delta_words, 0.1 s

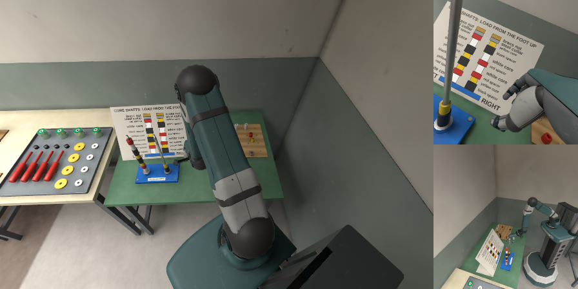R -158 785 559, -37 92 17, -6 -20 98, 25, tips 15 19 125, 15 74 125, 7 43 74. Base. Head -36 52. Camera 1645, 0 78 62, 100 0 0

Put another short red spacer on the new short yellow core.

R right 23 up 2 away 14 tipaway 3 ccw 4 tipright 8 open 1t500500500i500500500m500500500 B500500500
